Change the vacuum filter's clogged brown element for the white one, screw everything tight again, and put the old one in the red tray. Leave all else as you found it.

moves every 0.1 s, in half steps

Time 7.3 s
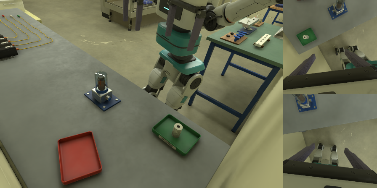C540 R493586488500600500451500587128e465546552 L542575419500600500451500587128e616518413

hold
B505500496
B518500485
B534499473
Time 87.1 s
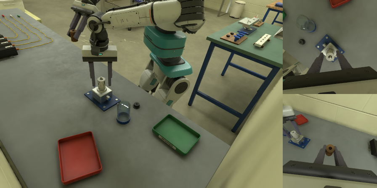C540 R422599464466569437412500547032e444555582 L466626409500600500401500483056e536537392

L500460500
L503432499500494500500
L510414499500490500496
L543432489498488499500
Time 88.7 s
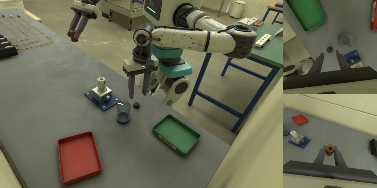C540 R422599464466569437412500547032e444555582 L506630398501600500411501455052e580556384

hold
hold
hold
hold
L499514502
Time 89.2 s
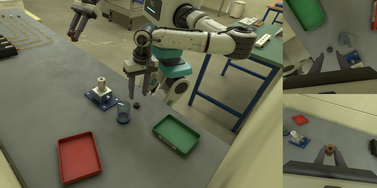C540 R422599464466569437412500547032e444555582 L506630398500600500411500455052e580557384

L501532503
L500548504
L500556504
L499550502
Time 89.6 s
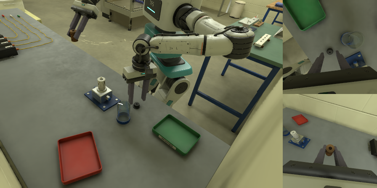C540 R422599464466569437412500547032e444555582 L506640399501600500411501455052e578556384

L498538499
L498522499
hold
hold
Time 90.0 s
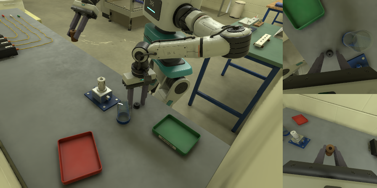C540 R422599464466569436412500547032e444555582 L506645399500600500411500455052e576556383

hold
hold
L500500500500500500460
hold
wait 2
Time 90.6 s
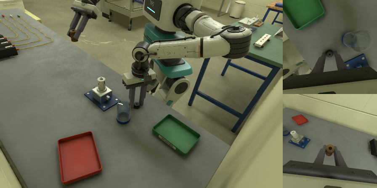C540 R422599464466569437412500547032e444555582 L506645399500600500411500455026e576556383

hold
hold
L500490500
L501472503
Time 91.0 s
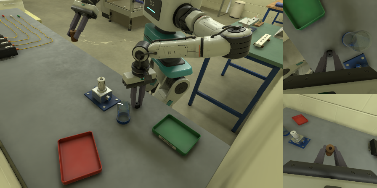C540 R422599464466569437412500547032e444555582 L506644399500600500411500455024e576556383

L502446501
L502418497
L493404501501498498500
L481404510499494497500e479460500
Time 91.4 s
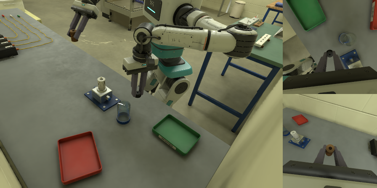C540 R422599464466569437412500547032e444555582 L505626399500600500411500454024e579555384

R499500502 L459418516499488497500
L432440519500482500500
L411456519500478500500
L403466522500476500500
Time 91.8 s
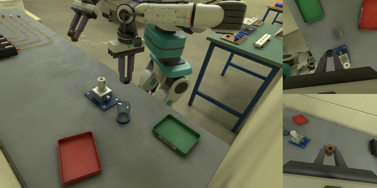C540 R422599465466569437412500547032e444555582 L490613403502600500419501442024e564539386

L401470522501474503500e405450527
L400472524501474503500
L409484523501478503500
L430500518501482503500
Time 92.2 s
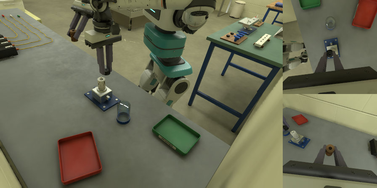C540 R422599465466569437412500547032e444555582 L469609409502600500430501429024e543529393

L457514511501488503500
L483526502
L498524499
L501512498499500502500
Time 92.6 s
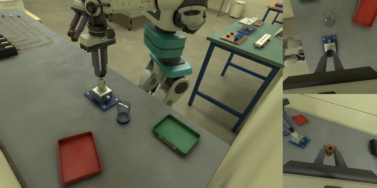C540 R422599464466569437412500547032e444555582 L466613409501600501433501426024e538529395

hold
hold
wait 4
L500504500
L498510499
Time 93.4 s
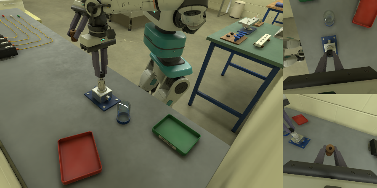C540 R422599465466569437412500547032e444555582 L466613409500600500433500426024e538530395

L498512499
L498512499
L500512500
L501510498
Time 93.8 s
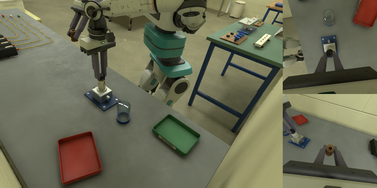C540 R422599465466569437412500547032e444555582 L465616409500600500433500426024e537530395

hold
hold
L501502498500550500500
L501502498500600500500e501520489
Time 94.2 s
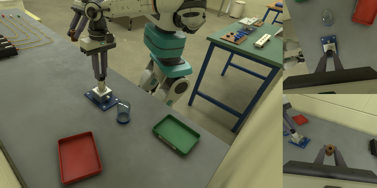C540 R422599465466569436412500547032e444555582 L466616409500600500423500437024e537531394

L501502498500618500500
L501502498500618500500
L502504497500618500500
L502504497500618500500
